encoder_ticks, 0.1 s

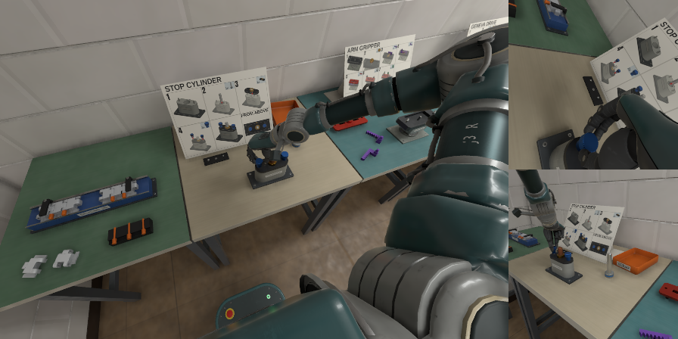R joints 112 54 -146 108 81 -14 14, 511 -188 122, -1 0 -100, 74 68 -1, 18, tips 16 28 124, 23 62 125, 6 61 125, -10 42 56, -22 41 51. Torso joints 810. Base. Head -20 55. Camera 121 -28 671, 54 -20 -82, -34 -94 0
3320,2663,390,3276,2966,1886,2208,18,16,28,124,23,62,125,6,61,125,-10,42,56,-22,41,51,810,0,0,2048,1820,2673

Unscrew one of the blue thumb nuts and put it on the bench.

3263,2691,470,3233,3244,1836,1830,4,15,44,119,22,54,123,6,54,122,-11,42,56,-21,41,51,811,0,0,2048,1820,2673
